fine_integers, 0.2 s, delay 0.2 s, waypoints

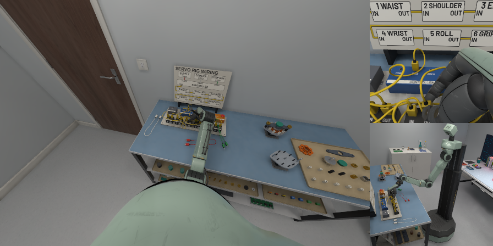R 736 -144 81, 29 50 -82, 82 -56 -5, 0, tips 16 43 148, 22 67 150, 8 55 75, -14 52 67. Base. Head -8 50. Camera 104 -10 778, 64 -9 -76, -13 -99 0
73611,-14450,8150,-24186,-12523,-7303,0,1597,4310,14795,2173,6704,15020,812,5464,7506,-1373,5208,6710,0,0,0,-1328,8685

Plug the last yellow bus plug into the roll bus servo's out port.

73477,-14121,8240,-24680,-12770,-6582,25,2086,6217,14171,2520,4760,14203,809,5415,7513,-1373,5214,6739,0,2,-5,-1307,8692
